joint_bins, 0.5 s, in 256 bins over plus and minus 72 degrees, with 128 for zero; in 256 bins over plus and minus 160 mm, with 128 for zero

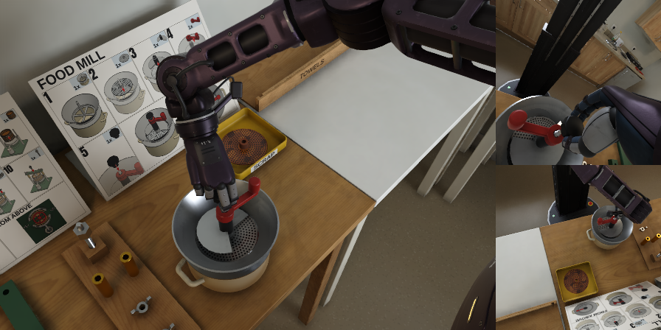R joints 82 14 -118 59 -45 77 59, 466 -39 233, -1 0 -100, -89 47 0, 28, tips 13 17 104, 20 57 105, 6 57 105, -9 36 47, -18 35 43. Torso joints 916. Base. Camera 189 223 804, 39 -47 -79, -77 -64 0

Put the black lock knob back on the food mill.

127 127 127 126 128 128 126 40 128 128 128 128 128 128 128 128 128 128 128 128 128 128 128 128 128 128 128
